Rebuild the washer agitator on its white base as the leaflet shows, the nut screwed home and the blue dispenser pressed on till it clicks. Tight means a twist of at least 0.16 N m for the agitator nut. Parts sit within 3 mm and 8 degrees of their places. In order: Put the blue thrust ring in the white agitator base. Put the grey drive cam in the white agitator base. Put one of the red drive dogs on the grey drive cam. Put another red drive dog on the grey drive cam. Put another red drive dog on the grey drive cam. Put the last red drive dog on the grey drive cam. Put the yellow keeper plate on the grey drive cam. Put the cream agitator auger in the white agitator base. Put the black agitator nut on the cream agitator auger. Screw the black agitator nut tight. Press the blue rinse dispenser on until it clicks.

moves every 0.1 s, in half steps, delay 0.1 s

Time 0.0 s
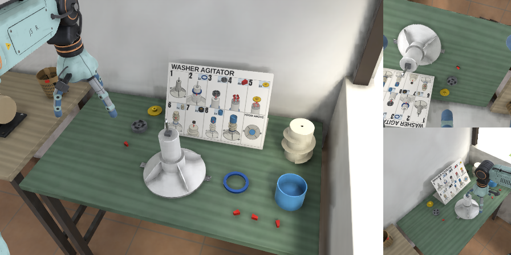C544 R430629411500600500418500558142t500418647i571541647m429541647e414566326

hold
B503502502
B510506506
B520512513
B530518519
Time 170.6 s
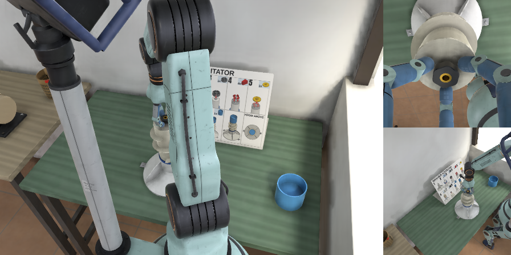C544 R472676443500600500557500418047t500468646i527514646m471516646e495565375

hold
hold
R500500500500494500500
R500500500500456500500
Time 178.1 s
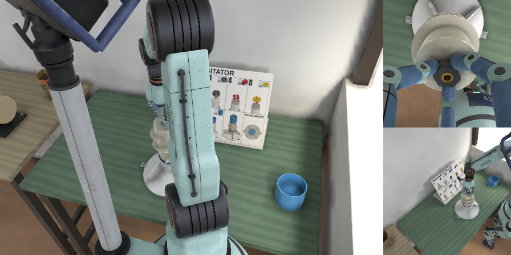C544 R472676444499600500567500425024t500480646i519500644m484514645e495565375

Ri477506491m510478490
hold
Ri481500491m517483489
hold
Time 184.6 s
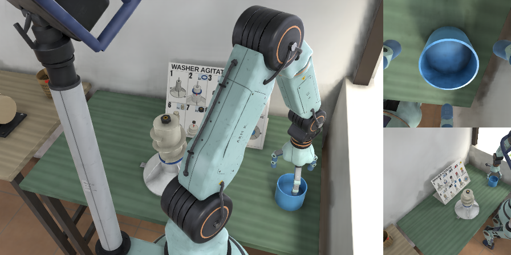C544 R572716411500600500578500437118t500433647i558533647m442533647e535579387

R501536483
R501532489
R500530494501500499500
R500530500
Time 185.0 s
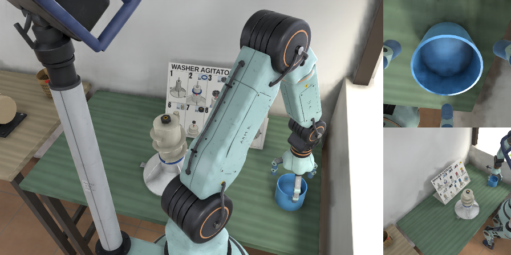C544 R572723408500600500578500437118t500433647i558533647m442533647e540583389

R500528500
R501522501
R500514500
hold
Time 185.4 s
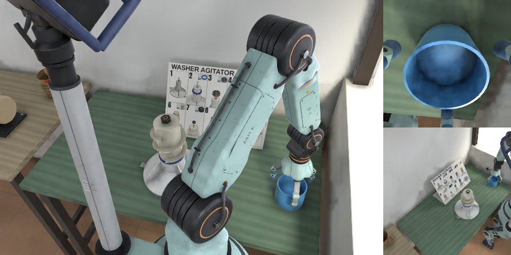C544 R572729408500600500578500437118t500433647i558533647m442533647e543586391

hold
hold
Rt500505500i496497500m504498500
hold
Ri496497500m504498500
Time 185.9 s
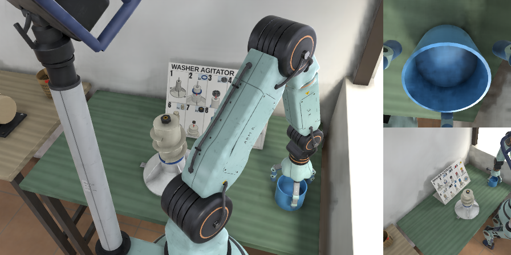C544 R572729408500600500578500437112t500437647i555532647m444532647e543586391

Rt500502500i495498500m504498500
Ri495498500m504497500
Rt500497500i495498500m504497500
Ri496497500m504497500
Ri496497500m505498500
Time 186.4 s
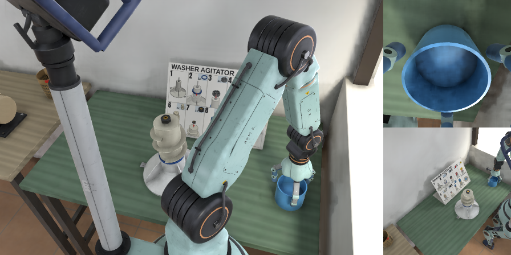C544 R572729408500600500578500437103t500437647i550529646m449529647e543586391

Ri496497500m505498500
Ri495497500m505498500
Ri495498500m504497500
Rt500505500i499500500m501499500
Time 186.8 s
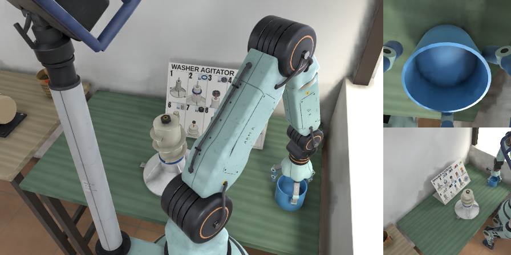C544 R572729408500600500578500437098t500435647i546526646m454527647e543586391

Rt500512500i491495500m509495500
Rt500520499i480489497m520489497
Rt500526497i469483492m531483492
Rt500524497i468483491m533482491
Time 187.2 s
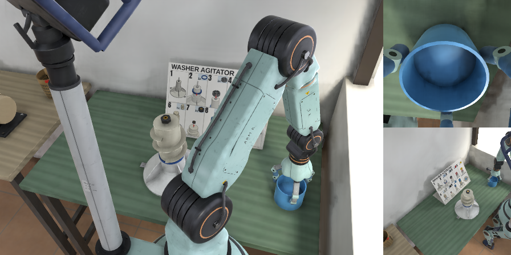C544 R572729408500600500578500437089t500444647i543524647m455525647e543586391

R499486501
R493462504
R472442511
R446432521500498500500
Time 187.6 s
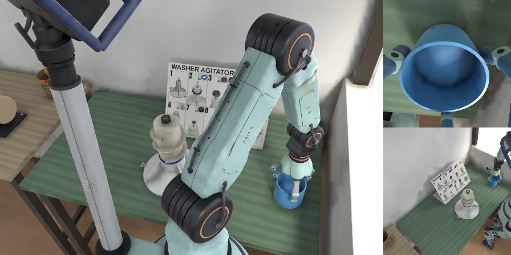C544 R571723408501600500578500437087t500445646i543524647m456525646e537581388

R430426530
R425424533
R423424531499498501500
R422426530
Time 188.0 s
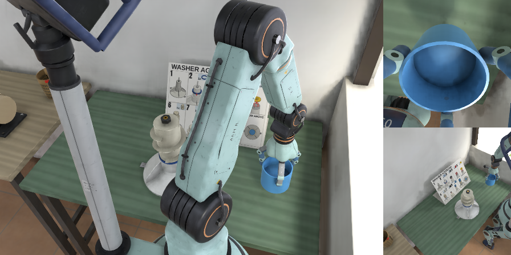C544 R556707415501600500578499438087t500445646i543524647m456525646e519570381

R423428531
R422428532
R420428531
R418428531500498503500
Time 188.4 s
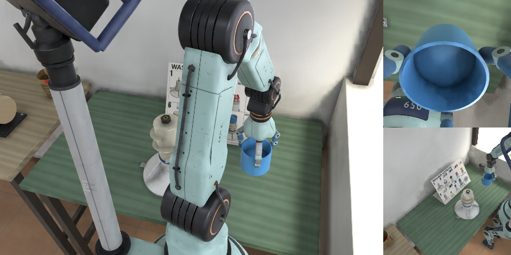C544 R539691422501600500579499439087t500445646i543524647m456525646e506564370

R419430529
R418432531i468484490
R415434531500498503500
R415436531
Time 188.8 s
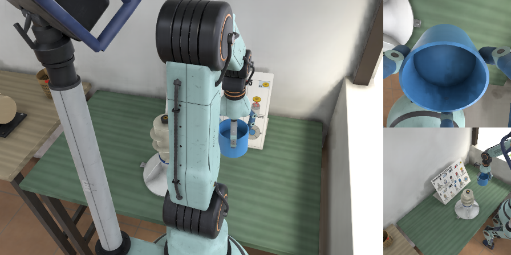C544 R521676428501600500580499440087t500445646i543524646m456525646e500562360

R412436530
R411440529
R408442529500498503500
R408444529
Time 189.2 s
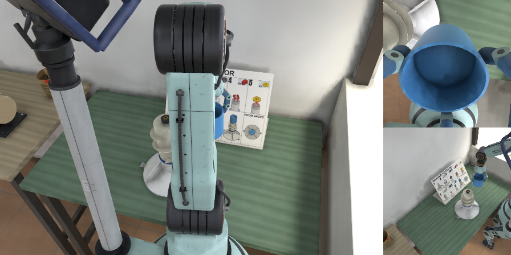C544 R501662435501600500580499440087t500445646i543524646m456525646e500561357

R405450529
R402458526
R408482523499498501500
R425520518
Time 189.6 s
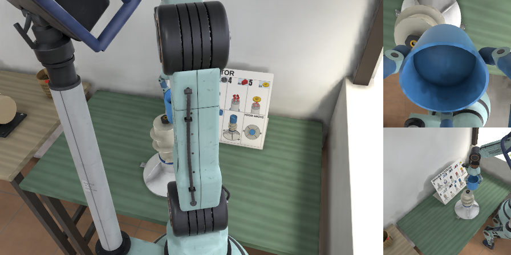C544 R481652441501600500581499441087t500445646i543524646m456525646e499562362

R451542511
R477544504
R493532501
R499514501501500501500
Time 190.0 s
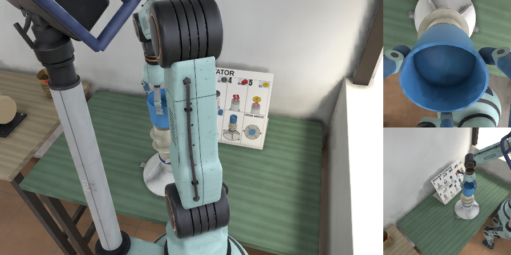C544 R472660443501600499581499442087t500445646i543524646m456525646e497563368

R500502500
hold
hold
R501502501i469483491m532483491
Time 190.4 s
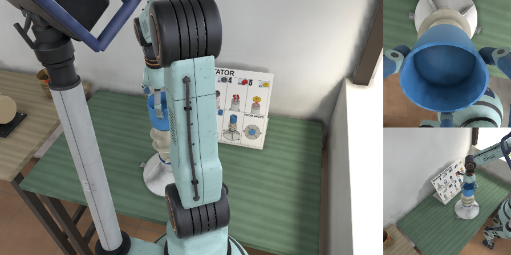C544 R472661443501600500581499442087t500445646i543524646m456525646e497563368

R501508501
R501512501
R500512500
R500510500
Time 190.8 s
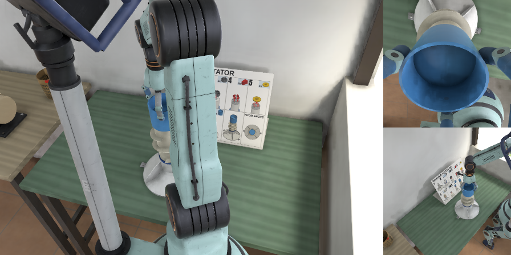C544 R472663443501600500581499442087t500445646i543524646m456525646e497563369

R500510500
R500510500
R500510500
R501510499
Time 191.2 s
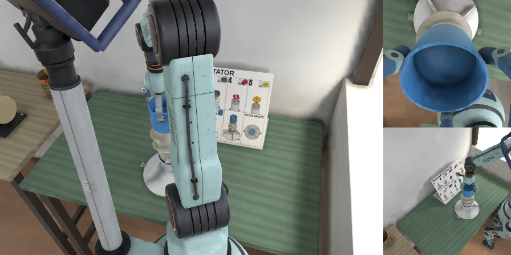C544 R472665443500600500581500442087t500445646i543524646m456525646e497563369

R501512499
R499512499500500500500
hold
R500512500
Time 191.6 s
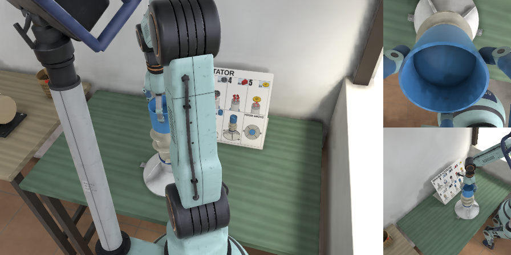C544 R472665443500600501581500441087t500444646i543524646m456525646e497563369

hold
hold
R500508500
R500502500
R500500500
R500498500
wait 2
Rt500512500i484491498m516491498
Rt500499500i500500501m500500501
R500498500t500498500i502501500m498501500
Rt500496500i503502500m497502500
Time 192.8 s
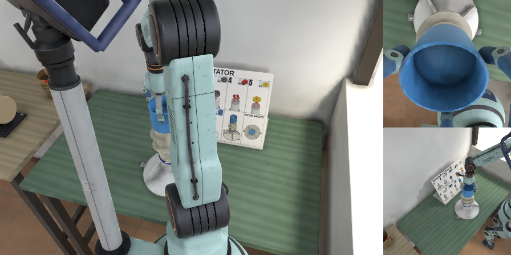C544 R472665443500600500581500441090t500443647i544524647m455525647e497563369

Rt500490500i511507500m490506500
Rt500486499i516510499m485509499
Rt500492500i512508500m488507500
Rm494504499
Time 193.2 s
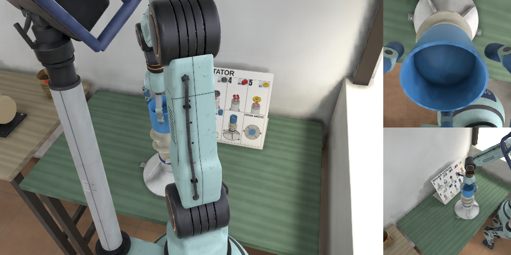C544 R472665443500600500581500441116t500431646i556532647m444532647e497563369

Ri501501500m499501500
Rt500501500
hold
hold
